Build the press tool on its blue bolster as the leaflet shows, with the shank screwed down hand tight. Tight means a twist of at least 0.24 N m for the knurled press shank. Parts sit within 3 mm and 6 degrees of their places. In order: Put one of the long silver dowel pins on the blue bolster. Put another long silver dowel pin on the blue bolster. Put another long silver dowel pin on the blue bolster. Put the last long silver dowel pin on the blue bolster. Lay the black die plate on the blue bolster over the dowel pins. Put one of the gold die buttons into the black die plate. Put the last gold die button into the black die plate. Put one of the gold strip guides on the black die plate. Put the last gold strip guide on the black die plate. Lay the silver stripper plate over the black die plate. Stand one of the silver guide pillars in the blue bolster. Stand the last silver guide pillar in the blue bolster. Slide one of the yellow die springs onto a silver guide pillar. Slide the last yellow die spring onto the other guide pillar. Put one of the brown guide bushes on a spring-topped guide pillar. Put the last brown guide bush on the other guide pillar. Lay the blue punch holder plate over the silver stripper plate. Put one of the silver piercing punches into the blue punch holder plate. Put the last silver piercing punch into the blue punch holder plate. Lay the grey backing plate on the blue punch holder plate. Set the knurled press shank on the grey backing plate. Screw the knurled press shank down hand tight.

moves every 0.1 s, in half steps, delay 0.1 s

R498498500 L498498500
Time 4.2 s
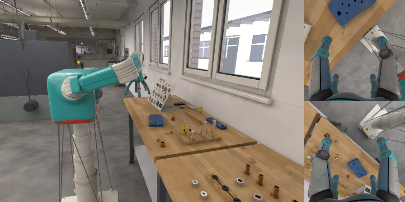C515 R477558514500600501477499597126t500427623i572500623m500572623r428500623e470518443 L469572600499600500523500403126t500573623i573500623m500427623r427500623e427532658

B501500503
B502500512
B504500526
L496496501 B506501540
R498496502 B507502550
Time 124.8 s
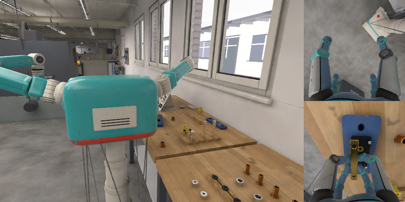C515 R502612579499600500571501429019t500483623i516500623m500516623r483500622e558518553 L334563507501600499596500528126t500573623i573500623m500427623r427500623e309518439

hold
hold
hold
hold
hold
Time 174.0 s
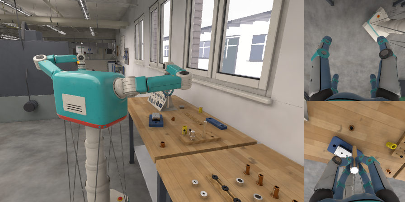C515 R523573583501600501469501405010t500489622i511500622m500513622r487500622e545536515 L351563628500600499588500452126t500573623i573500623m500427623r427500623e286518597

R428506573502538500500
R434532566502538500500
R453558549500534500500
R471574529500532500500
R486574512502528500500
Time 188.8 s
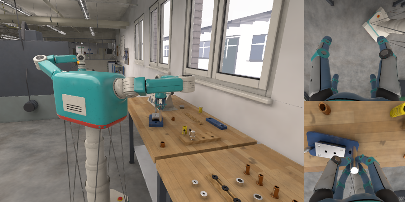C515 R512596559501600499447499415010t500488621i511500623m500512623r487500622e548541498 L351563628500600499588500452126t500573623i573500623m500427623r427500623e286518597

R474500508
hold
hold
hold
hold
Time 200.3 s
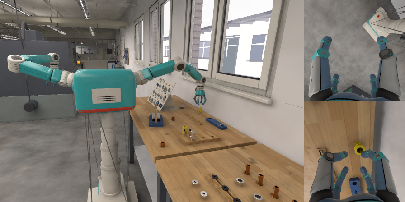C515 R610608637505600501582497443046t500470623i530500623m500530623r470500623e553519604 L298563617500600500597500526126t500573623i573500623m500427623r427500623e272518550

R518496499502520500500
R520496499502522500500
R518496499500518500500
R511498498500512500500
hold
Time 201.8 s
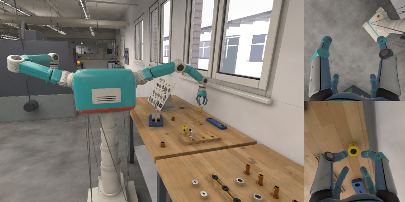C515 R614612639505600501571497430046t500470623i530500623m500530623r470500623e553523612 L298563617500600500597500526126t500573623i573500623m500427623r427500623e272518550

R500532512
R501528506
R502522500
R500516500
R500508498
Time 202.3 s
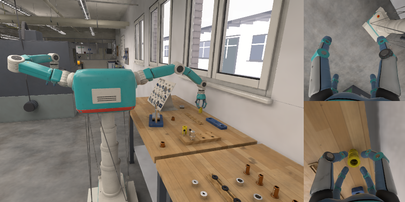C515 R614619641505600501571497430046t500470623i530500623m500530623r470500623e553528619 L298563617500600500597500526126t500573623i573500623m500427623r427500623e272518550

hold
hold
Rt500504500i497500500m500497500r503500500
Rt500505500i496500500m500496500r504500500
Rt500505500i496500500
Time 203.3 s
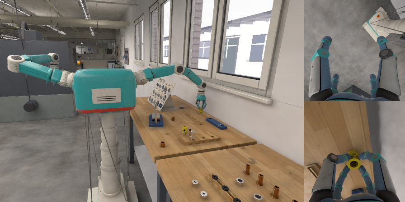C515 R614620641505600501571497430030t500480623i522500623m500523623r477500623e553528619 L298563617500600500597500526126t500573623i573500623m500427623r427500623e272518550

Ri496500500m500501500r502500500
Ri496500500m500501500r499500500
Rt500505498i495500498m500494498r506500498
Rt500514494i483500491m500481492r519500491
Rt500521489i473500483m500471484r529500483
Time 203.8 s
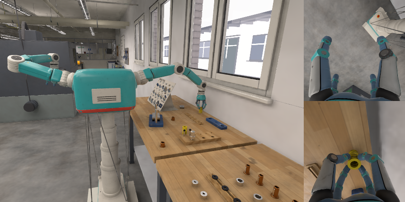C515 R614620641505600501571497430027t500481623i519500623m500521623r479500623e553528619 L298563617500600500597500526126t500573623i573500623m500427623r427500623e272518550

Rt500516492i478500487m500477488r524500487
Rt500515493i480500489m500478489r522500489
hold
hold
R492478497
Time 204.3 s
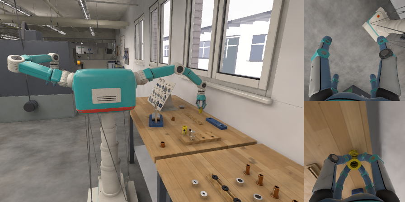C515 R614620641505600501571497430026t500481622i518500622m500520622r479500623e553528619 L298563617500600500597500526126t500573623i573500623m500427623r427500623e272518550

R481460493500502500500
R460448487500506500500e494444428
R440442482500506500500t500516491i479500488m500477487r524500487e485432422
R434440482500506500500t500518490i476500486m500474485r526500485
R438444485500506500500t500520489i473500484m500472483r529500483
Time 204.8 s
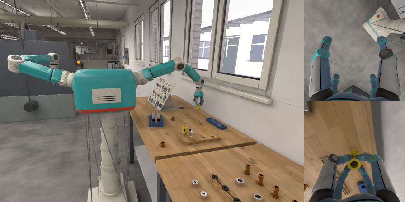C515 R604608638506600501569497427025t500481622i518500622m500520622r479500623e550513601 L299563617500600500597500526126t500573623i573500623m500427623r427500623e272518550

R451450487500506500500t500521488i472500482m500470481r530500481
R469458493500506500500
R492470499
R512482502500502502500
R513492504
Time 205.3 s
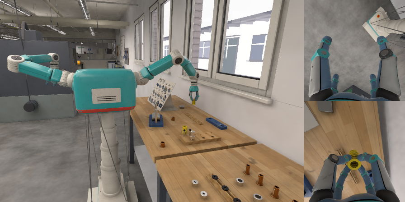C515 R597597636506600501565497424025t500482622i518500622m500520622r480500622e546506594 L298563617500600500597500526126t500573623i573500623m500427623r427500623e272518550

hold
hold
hold
B504500500
B517500501
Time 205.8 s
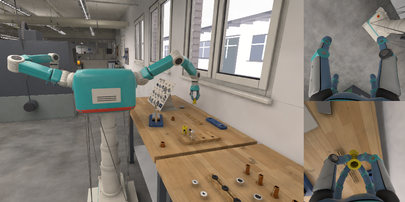C515 R597597636506600501565497424025t500482622i518500622m500520622r480500622e547507596 L298563617500600500597500526126t500573623i573500623m500427623r427500623e272518551

B532500502
B542500501
B546500501
B543500501
B532500501
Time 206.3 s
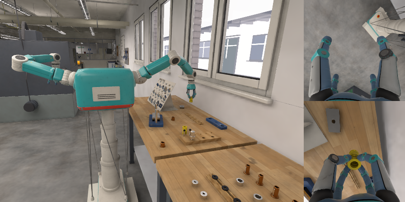C515 R591598658506600501566497425025t500482622i518500622m500520622r480500622e541507617 L293563637501600499596500527126t500573623i573500623m500427623r427500623e266518570

B518500500
R501496492
hold
Ri473500483m501470481
hold
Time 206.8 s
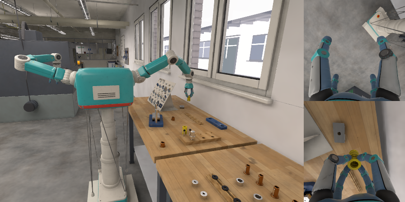C515 R590597663506600501566497425025t500482622i518500622m500520622r480500622e540506622 L291563641500600500596500527126t500573623i573500623m500427623r427500623e265518575

hold
hold
hold
B499500497
B496500489
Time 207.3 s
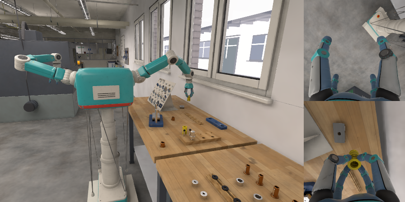C515 R590597663506600501566497425025t500482622i518500622m500520622r480500622e540506621 L291563642500600500596500527126t500573623i573500623m500427623r427500623e265518575

B492500479
R502496490 B489500470
B486499463
L502498502 B483498453
B480499443
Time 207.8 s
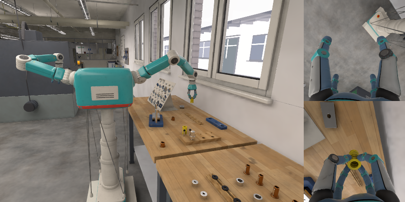C515 R596597636506600500557497418025t500482622i518500622m500520622r480500622e542506600 L297563648500600499599500516126t500573623i573500623m500427623r427500623e264518583

R501496496 B477498434
R501496494 B475497426
R500498498 L500498500 B473497415
B471497404
R500498498 B470498397
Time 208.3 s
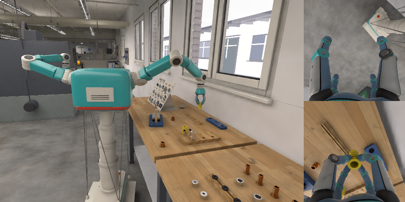C515 R601598588506600499541497409025t500482622i518500622m500520622r480500622e540506558 L309563655500600499600500498126t500573623i573500623m500427623r427500623e265519600

B470497392
R500496498500502500500 L500498500500502500500 B469496388
B469497386
Ri473501484m501470481 B471496387
B473495389
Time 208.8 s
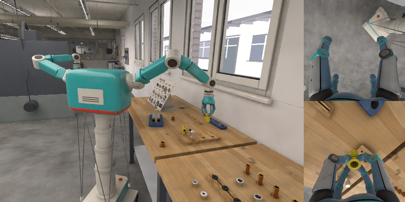C515 R589597510505600497510497401025t500482622i518500622m500520622r480500622e525506505 L332563663500600499594500467126t500573623i573500623m500427623r427500623e272519624

B474495391
B474497396
B477496402
R496494501 B479494410
B481495419
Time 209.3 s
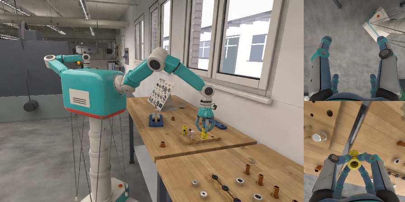C515 R563597452504600496484497401025t500482622i518500622m500520622r480500622e499506464 L355563667500600499582500443126t500573623i573500623m500427623r427500623e287519644

R503500505 B483495429
B486495441
R501496504t500521487i474501484m501470481r530501481 L496498501500498500500 B489494454
R506500503500498500500i474501484m501470481r530501481 L502498500 B492494466
Ri474501484m501470481r530501481 L500498500
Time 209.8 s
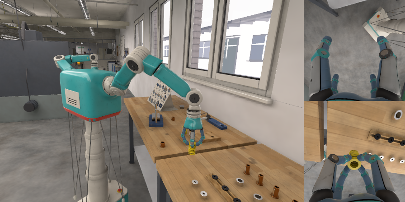C515 R544598424504600496470497405025t500482622i518500622m500520622r480500622e482506445 L369563667500600500574500432126t500573623i573500623m500427623r427500623e298519655

R500494502m501470481r530501481
R501494504m501470481r530501481 L496498501
Ri474501485m501470481r530501481
Ri474501485m501470481r530501481 L498498498
Ri474501485m501470481r530501481
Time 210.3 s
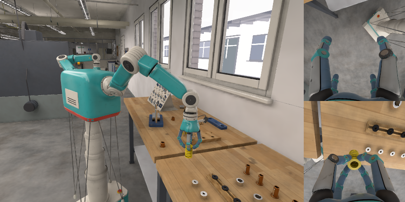C515 R541597422504600496469497405025t500482622i518500622m500520622r480500622e480506444 L370563668500600500572500431126t500573623i573500623m500427623r427500623e299518656

Ri474501484m502470481r530501481
Ri474501484m502470480r530501481
Ri474501485m502470481r530501481
Ri474501485m502470481r530501481
R500496502i474501485m502470481r530501481 B500500500
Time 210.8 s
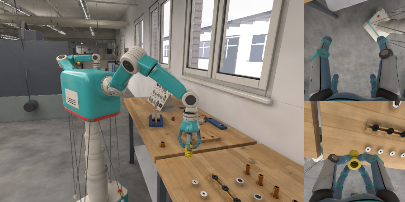C515 R541597422504600496469497405025t500482622i518500622m500520622r480500622e480506444 L370563668500600499572500431126t500573623i573500623m500427623r427500623e299518656

R502496523500494500500i474501485m502470481r530501481
R508494548500486500500i474501485m502470481r530501481
R508492572500480500500i474501485m502470481r530501481
R509490589500476500500i474501485m502470481r530501481
R513488602500474500500i474501485m502470481r530501481
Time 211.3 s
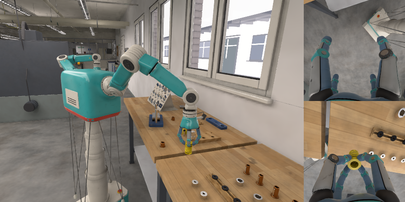C515 R543596437504600496482497402025t500482622i518500622m500520622r480500622e480504446 L371563668500600500572500431126t500573623i573500623m500427623r427500623e300518656

R516488608500472500500i474501485m502470481r530501481
R515488610500470500500i474501485m502470481r530501481 L498498500
R514488606500470500500i474501485m502470481r530501481
R514490608502472500500i474501485m502470481r530501481
R512490608502472502500i474501485m502470481r530501481e530522503
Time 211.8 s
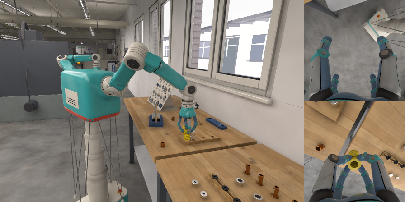C515 R547594464505600497507497400025t500482622i518500622m500520622r480500622e484504448 L370563668500600500572500431126t500573623i573500623m500427623r427500623e299518656

R506488607500470502500i474501485m502470481r530501481
R500488606500472500500i474501485m502470481r530501481
R490488606500472500500i474501485m502470481r530501481
R482488606502470500500i474501485m502470481r530501481
R474488605502470500500i474501485m502470481r530501481
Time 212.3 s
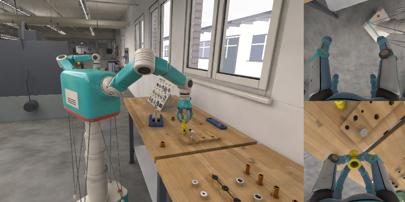C515 R546591493505600498534497406025t500482622i518500622m500520622r480500622e494511450 L370563668500600499572500431126t500573623i573500623m500427623r427500623e299518656

R466488602500472500500i474501485m502470481r530501481
R458488600500472500500i474501485m502470481r530501481
R451488597502470500500i474501485m502470481r530501481
R443486592502470500500i474501485m502470481r530501481
R440486589500472500500i474501485m502470481r530501481
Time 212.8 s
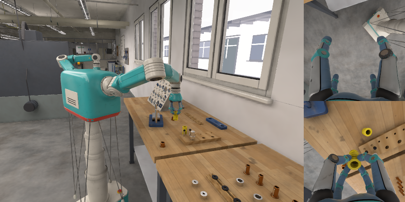C515 R533588523506600501561497421025t500482622i518500622m500520622r480500622e506521456 L370563668500600499572500431126t500573623i573500623m500427623r427500623e299518656

R438488587500472500500i474502485m502470481r530501481
R436490586500472500500i474502485m502470481r530501481e556548561 L500498500
R439488585500472500500i474502485m502470481r530501481
R442488579500474502500i474502485m502470480r530501481
R450490566500478502500i474502485m502470480r530502481
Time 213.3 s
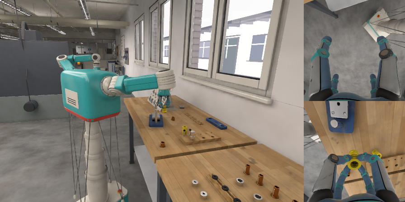C515 R518586544506600501578497437025t500482622i518500622m500520622r480500622e521534473 L370563668500600500572500431126t500573623i573500623m500427623r427500623e299518656

R456492555502480500500i474502485m502470480r530502481
R467492541502486500500i474502485m502470481r530502481
R477494528500490500500i474502485m502470481r530502481
R489496516i474502485m503470481r530502481
Ri474502485m503470480r530502481
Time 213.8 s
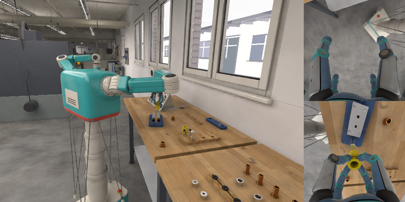C515 R509584557505600502586497449025t500482622i518500622m500520622r480500622e526539486 L370563668500600499572500431126t500573623i573500623m500427623r427500623e299518656

R498496498i474502485m503470480r530502481
Ri474502485m503470480r530502481
Ri474502485m503470480r530502481
Ri474502485m503470480r530502481 L500498500
Ri474502485m503470480r530502481
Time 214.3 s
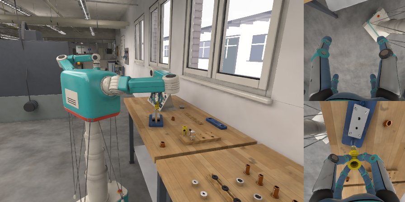C515 R509584557505600502586497449025t500482622i518500622m500520622r480500622e526539486 L370563668500600499572500431126t500573623i573500623m500427623r427500623e299518656

Ri474502485m503470480r530502481
Ri474502485m503470480r530502481
Ri474502485m503470480r530502481
Ri474502485m503470480r530502481
Ri474502485m503470480r530502481
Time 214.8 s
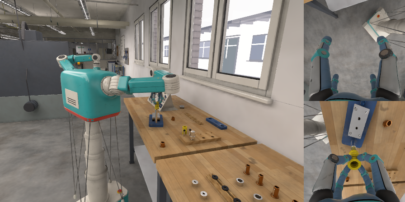C515 R509584557505600502586497449025t500482622i518500622m500520622r480500622e526539486 L371563668500600499572500431126t500573623i573500623m500427623r427500623e299518656

Ri474502485m503470480r530502481
Ri474502485m503470480r530502481
R500498502i474502485m503470480r530502481
R499500506500500502500i474502485m503470480r530502481
R496500510i474502485m503470480r530502481
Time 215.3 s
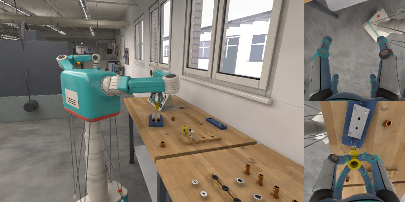C515 R509585557505600502586497449025t500482622i518500622m500520622r480500622e526539487 L370563668500600499572500431126t500573623i573500623m500427623r427500623e299518656

R496498510i474502485m503470480r530502481
R496498510i474502485m503470480r530502481
R496500510i474502485m503470480r530502481
R497502508i474502485m503470480r530502481
R499502506502500502500i474502485m503470480r530502481
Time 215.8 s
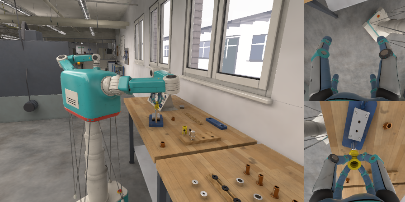C515 R508585560504600502586498449025t500482622i518500622m500520622r480500622e527541490 L370563668500600499572500431126t500573623i573500623m500427623r427500623e299518656

R500504502i474502485m503470480r530502481
R498506500i474502485m503470480r530502481
R498506500t501521488i474502485m503470480r530502481
R498506500t501521488i474502485m503469480r530502481
R498508498t501521488i474502485m503469480r530502481
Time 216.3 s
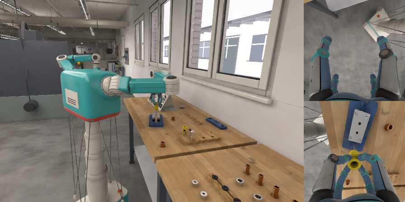C515 R508588561503600503586499449025t500482622i518500622m500520622r480500622e527542490 L370563668500600499572500431126t500573623i573500623m500427623r427500623e299518656

R498508498i474502485m503469480r530502481
Ri474502485m503469480r530502481
Ri474502485m503469480r530502481
Ri474502485m503469480r530502481
Ri474502485m503469480r530502481
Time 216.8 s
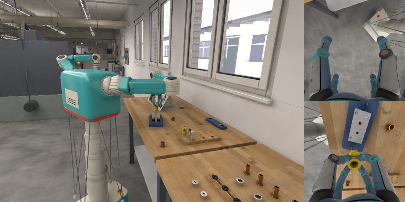C515 R508589561503600503586499449025t500482622i518500622m500520622r480500622e527543490 L370563668500600499572500431126t500573623i573500623m500427623r427500623e299518656

R500498500i474502485m503469480r530502481
R500506500i474502485m503469480r530502481
R498518500498500500500i474502485m503469480r530502481
R498528498i474502485m503469480r530502481
R500534500i474502485m503469480r530502481
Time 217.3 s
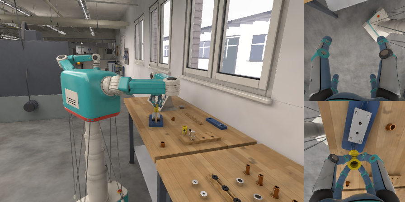C515 R508593561503600502586498449025t500482622i518500622m500520622r480500622e527545490 L370563668500600499572500431126t500573623i573500623m500427623r427500623e299518656

R500540500i474502485m503469480r530502481
R500544500i474502485m503469480r530502481
R498542498i474502485m503469479r530502481
R498538498i474502485m503469479r530502481
R498534500i474502485m503469479r530502481
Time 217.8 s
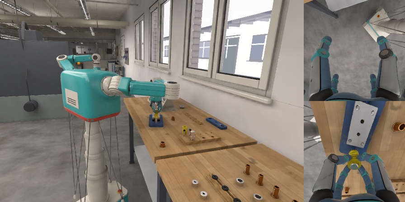C515 R508604561503600502586498449025t500482622i518500622m500520622r480500622e527551490 L371563668500600499572500431126t500573623i573500623m500427623r427500623e299518656

R500530500i474502485m503469479r530502481
R500524500i474502485m503469479r530502481
R500520500i474502485m503469479r530502481
R498516500i474502485m503469479r530502481e500504500
R500510500i474502485m503469479r530502481
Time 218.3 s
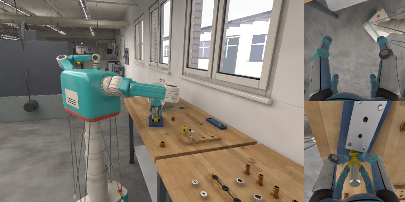C515 R508613561503600502586498449025t500482622i518500622m500520622r480500622e526554490 L370563668500600499572500431126t500573623i573500623m500427623r427500623e299518656

R500502500i474502485m503469479r530502481
Ri474502485m503470480r530502481
Ri474502485m503470480r530502481
Ri474502485m503470480r530502481
Rt501517491i479502489m502474485r525502486
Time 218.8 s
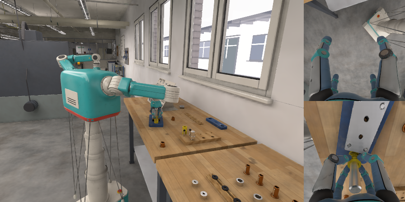C515 R508613561503600502586498449025t500482622i518500622m500520622r480500622e526554490 L370563668500600499572500431126t500573623i573500623m500427623r427500623e299518656

Rt500507497i491501497m501489496r510501496
Rt500499500i501500500m500501500r499500500
Rt500498500i502500500m500502500r498500500
Rt500497500i503500500m500503500r497500500
Rt500497500i503500500m500503500r497500500
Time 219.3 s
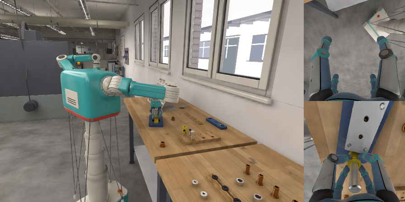C515 R508613561503600502586498449031t500479623i521500623m500523623r477500623e526554490 L370563668500600499572500431126t500573623i573500623m500427623r427500623e299518656

hold
Rt500498500i503500500m500501500r499500500
Rt500498500i503500500m500501500r499500500
Rt500498500
Ri502500500
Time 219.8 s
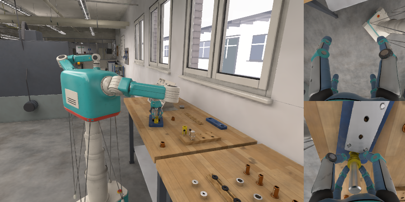C515 R508613561503600502586498449036t500475623i525500623m500525623r474500623e526554490 L370563668500600499572500431126t500573623i573500623m500427623r427500623e299518656

Rt500499500m500501500
hold
hold
R498472498
R498444498
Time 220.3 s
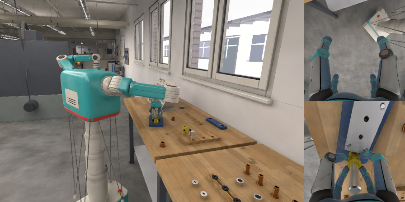C515 R508611561503600502586499449038t500474623i526500623m500526623r474500623e526553490 L371563668500600499572500431126t500573623i573500623m500427623r427500623e299518656

R500418500
R505406497t500496500i504500500m500504500r496500500
R528424477
R557456453
R576486438500502502500
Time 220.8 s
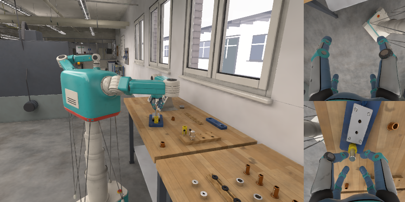C515 R514592556503600502586498449045t500471623i529500623m500529623r471500623e525542483 L370563668500600499572500431126t500573623i573500623m500427623r427500623e299518656

R583504431500504502500
R585512430500504502500
R585512432498504502500
R585512432
R587512432500502500500
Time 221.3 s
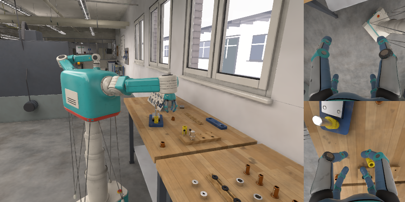C515 R536595539501600501584499446046t500471623i530500623m500530623r470500623e518535467 L370563668500600499572500431126t500573623i573500623m500427623r427500623e299518656

R583514433500502502500
R576518438498504502500
R557528453
R538538470
R519538485
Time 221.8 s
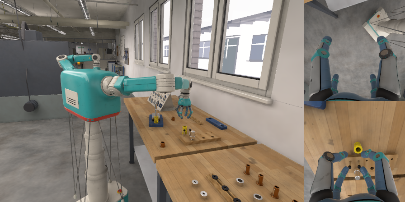C515 R555601524500600500583500444046t500471623i530500623m500530623r470500623e516536464 L370563668500600499572500431126t500573623i573500623m500427623r427500623e299518656

R507532493500502500500
R500516498
R498504498
hold
hold
